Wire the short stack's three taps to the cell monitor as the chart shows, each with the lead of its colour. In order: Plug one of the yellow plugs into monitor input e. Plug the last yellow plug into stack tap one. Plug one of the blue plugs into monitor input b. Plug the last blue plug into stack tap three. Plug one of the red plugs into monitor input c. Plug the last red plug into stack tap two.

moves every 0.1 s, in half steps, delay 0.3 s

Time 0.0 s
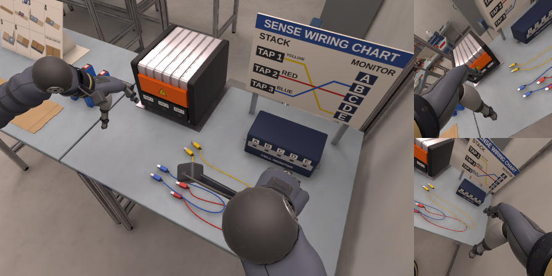C553 R525618293500600500555500583096t515488623i521606624m504606625r487607622l472604602e547605208 L441643372500600500445500417096t515512623i521394624m504394625r487393622l472396602e356633349

hold
Lm500502500
Li498500500m500519499r500511501l500502501
Li496500500m500544485r500542494l502524507
Li495500500m501556462r502564467l506554496
Lm502543456r503553448l507562468
Li498500500m502519467r502525453l504540454
Lr501504475l502513464
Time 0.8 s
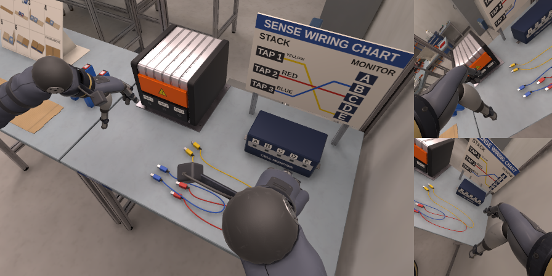C553 R526618293500600500555500583096t515488623i521606624m504606625r487607622l472604602e547605208 L441643372500600500445500417087t515512623i518395624m504426618r487420621l473409608e356633349

Lm501501493
Lm500500496r500500498
Rm500498500 Lr500500498l501500498
Ri498500500m500481499r500489501l500498501
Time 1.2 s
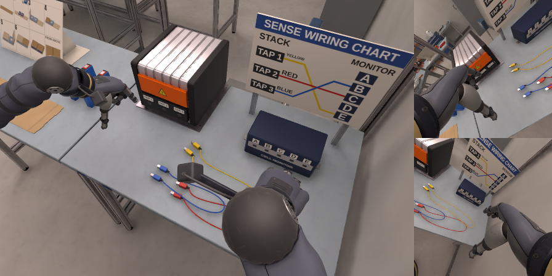C553 R526618293500600500555500583096t515488623i521606624m504606625r487607622l472604602e547605208 L441643372500600500445500417072t515512623i516395624m506456578r490460569l478461564e356633349

Ri496500500m500456485r500458494l502476507 Ll500500498
Ri495500500m502444462r502436467l506446496 Ll500500498
Rm502457456r503447447l507438468
Ri498500500m502481467r502475452l504460454
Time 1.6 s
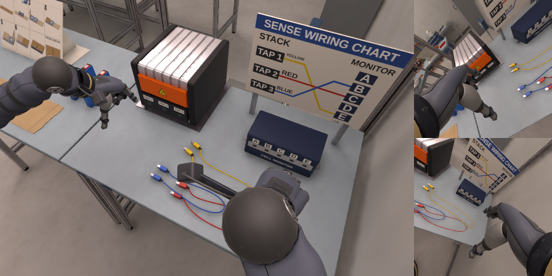C553 R525618293500600500555500583096t515488623i520606624m504595625r487601622l472603603e547605208 L441643372500600500445500417072t515512623i516395624m506456575r490460566l479461562e356633349

Rm501495486 Ll500500499
Rm500498493l501500485
Rm500500495r500500498l501500497
R500494500l501500498 L500494500
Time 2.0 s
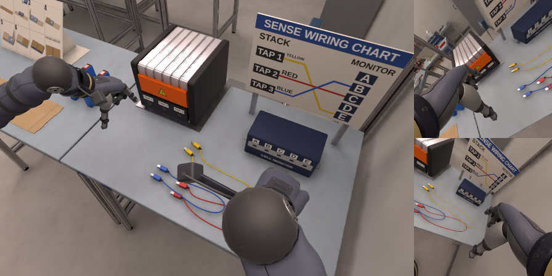C553 R525618293500600500556500583072t515488623i516604624m506544582r490539574l478538578e547605208 L441643372500600500445500417072t515512623i516395624m506456575r490460566l479461560e356633349

R500480500e500482500 L500480500e500482500
R500464500l500500498e500464500 L500464500e500464500
R499452498l500500498e500454500 L499452498e500454500
R499450498e499454503 L499450498e503454501
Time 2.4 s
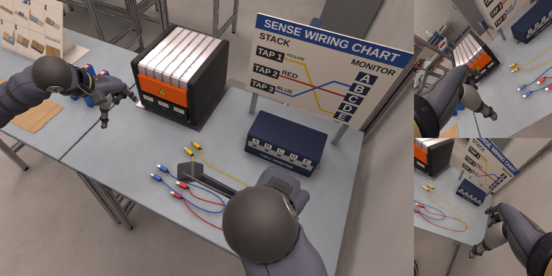C553 R526618293500600500555500583072t515488623i516605624m506544574r490540567l479539563e547605208 L441642372500600500445500417072t515512623i516395624m506456575r490460566l478461560e356633349

R500452500e498456501 L500454500e503456501
R500462500e500464500 L500464500e500464500
R500476500e503470496 L500476500e495470498
Re503484496
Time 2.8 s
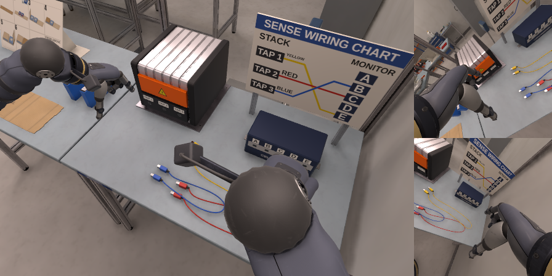C553 R525607293500600500556500583072t515488623i516605624m506544574r490540567l478539560e547596209 L441631372500600500445500417072t515512623i516395624m506456575r490460566l478461560e357624349

hold
L500500500
hold
hold
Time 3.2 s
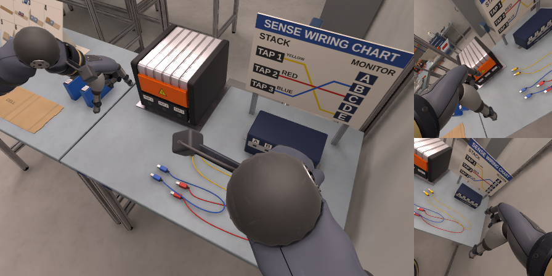C553 R526603293500600500555500583072t515488623i516605624m506544574r490540567l478539560e547589208 L441627372500600500445500417072t515512623i516395624m506456575r490460566l478461560e356618349

hold
R498496501501500502500
R498494501504500503500
R499490503507498505500
R500486504510496511500
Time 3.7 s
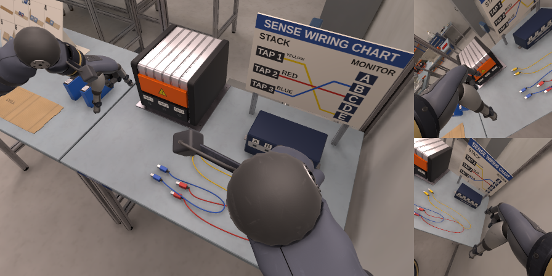C553 R526603293500600500555500583072t515488623i516605624m506544574r490540567l478539560e547590208 L441627372500600500445500417072t515512623i516395624m506456575r490460566l478461560e356618349

R499480507512496514500e503514494
R501474506517498516500e503518494
R503468505521498518500e505522484
R505460504524496521500e504522482
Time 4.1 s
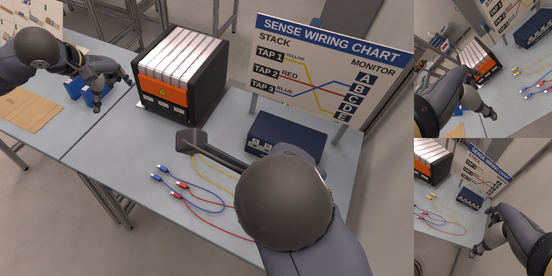C553 R525601294495600505554499584072t515488623i516605624m506544574r490540567l478539560e547590207 L441627372500600500445500417072t515512623i516395624m506456575r490460566l478461560e356618349

R508452503527496522500e504524482
R511446499529496525500e503524480
R502498499501500502500
hold
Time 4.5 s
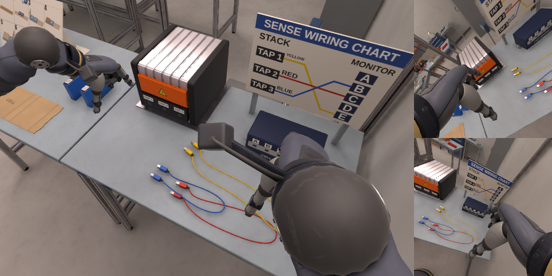C553 R525593296481596520553493585072t515488623i516605624m506544574r490540567l478539560e548595205 L441627372500600500445500417072t515512623i516395624m506456575r490460566l478461560e356618349

hold
hold
hold
R485510510498498510500
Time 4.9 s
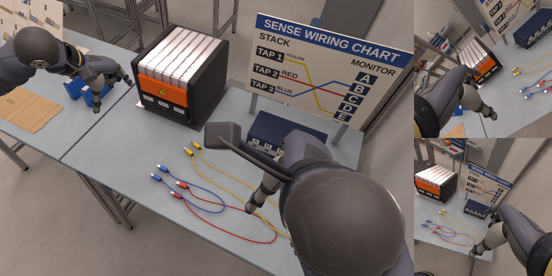C553 R525593296480596520553493585072t515488623i516605624m506544574r490540567l478539560e548595204 L441627372500600500445500417072t515512623i516395624m506456575r490460566l478461560e356618349

R469522523498494522500
R458528531498494530500
R450530535497494538500
R443532534494492544500 L500500500
R436534533492494549500
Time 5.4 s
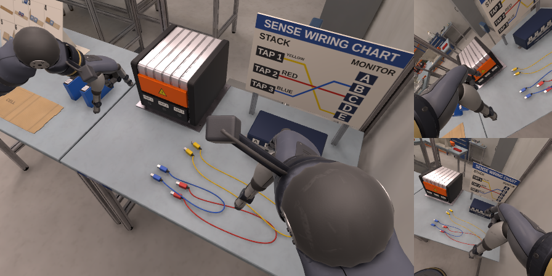C553 R520596299470593518551500586072t515488623i516605624m506544574r490540567l478539560e548596206 L441627372500600500445500417072t515512623i516395624m506456575r490460566l478461560e356618349

R433532532490496555500
R432528533487496558500
R432524533486496564500
R433522532483498567500
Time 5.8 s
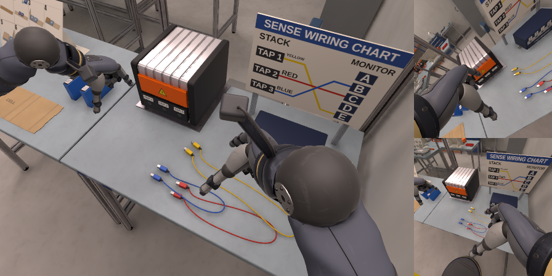C553 R505603307439578512543521588072t515488623i516605624m506544574r490540567l478539560e549601213 L441627372500600500445500417072t515512623i516395624m506456575r490460566l478461560e356618349

R439516530478500570500e494548528
R445512529475502574500e491550527
R453508531472502576500
R462506531470502577500
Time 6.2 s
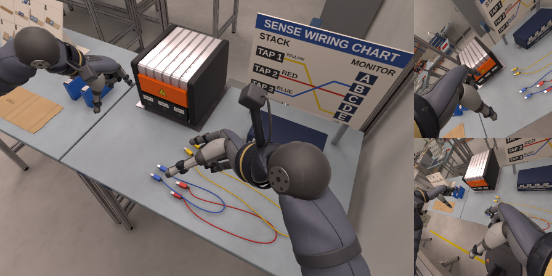C553 R489606314408540503524549584072t515488623i516605624m506544574r490540567l478539560e548611221 L441627372500600500445500417072t515512623i516395624m506456575r490460566l478461560e356618349

R475506531466504578500
R487508532465506579500
R498512535462506578500
R509516536461504577500
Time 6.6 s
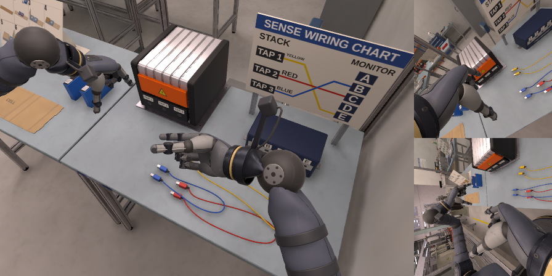C553 R479606320401483502489571570072t515488623i516605624m506544574r490540567l478539560e546624227 L441627372500600500445500417072t515512623i516395624m506456575r490460566l478461560e356618349

R518524535461502577500e470570502
R525532535462502574500
R531542534462504569500
R534548532463504569500
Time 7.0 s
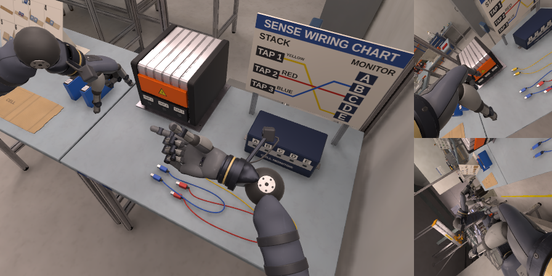C553 R481606329428433518448570549072t515488623i516605624m506544574r490540567l478539560e540640230 L441627372500600500445500417072t515512623i516395624m506456575r490460566l478461560e356618349

R534554527466502565500
R535558524468500560500
R533560521470500554500
R529560517474502550500
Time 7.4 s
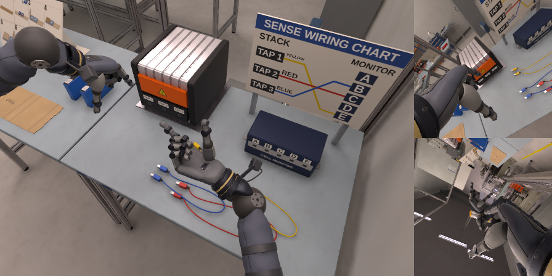C553 R490615337471414541417544534072t515488623i516605624m506544574r490540567l478539560e532655229 L441627372500600500445500417072t515512623i516395624m506456575r490460566l478461560e356618349

R526554511477502543500
R520546508482500534500
R511526503490500521500
R503508501
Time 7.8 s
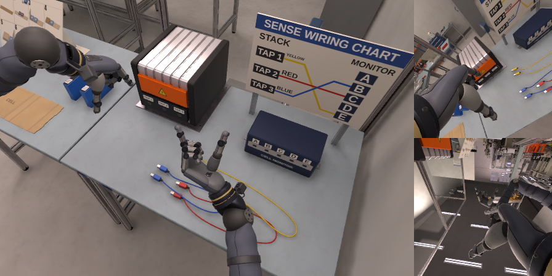C553 R497627342502419558406518528072t515488623i516605624m506544574r490540567l478539560e524666226 L441627372500600500445500417072t515512623i516395624m506456575r490460566l478461560e356618349

hold
hold
R500500500
hold
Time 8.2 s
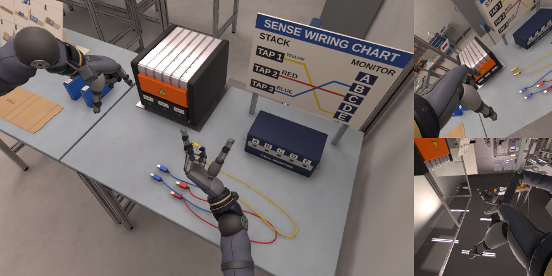C553 R501634343515426565404504527072t515488623i516605624m506544574r490540567l478539560e520671224 L441627372500600500445500417072t515512623i516395624m506456575r490460566l478461560e356618349

R503502501498502501500
R506506503494502505500
R514514506489502510500
R524522508482504514500
R531532508474506520500
R536542508469508527500
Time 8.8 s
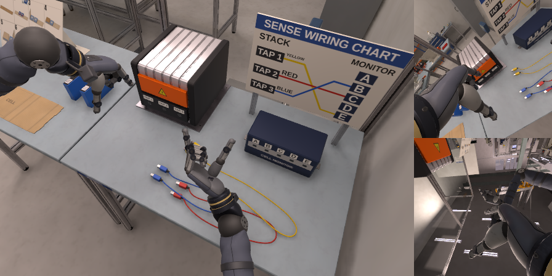C553 R502635344518428567404502528072t515488623i516605624m506544574r490540567l478539560e520671224 L441627372500600500445500417072t515512623i516395624m506456575r490460566l478461560e356618349

R539554507464510535500
R545568504459510539500
R544578498455510544500
R542588490450510551500
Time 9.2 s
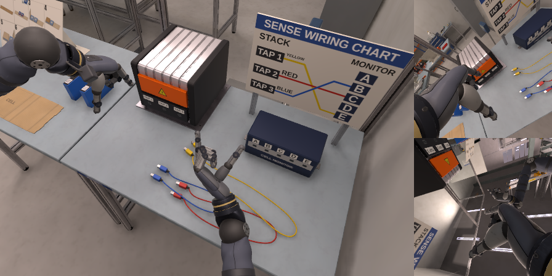C553 R510644346533448579406492533072t515488623i516605624m506544574r490540567l478539560e520672221 L441627372500600500445500417072t515512623i516395624m506456575r490460566l478461560e356618349

R536594479447510559500
R528594467446510566500
R520586456448512574500
R511572447451516584500
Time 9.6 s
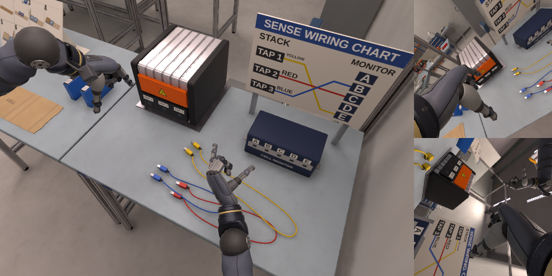C553 R520664346550493586416473547072t515488623i516605624m506544574r490540567l478539560e520673214 L441627372500600500445500417072t515512623i516395624m506456575r490460566l478461560e356618349

R504554444456520588500e494504467
R498532445463522585500e500498470
R495516446468524582500e498500474
R493504447472528580500e497502477
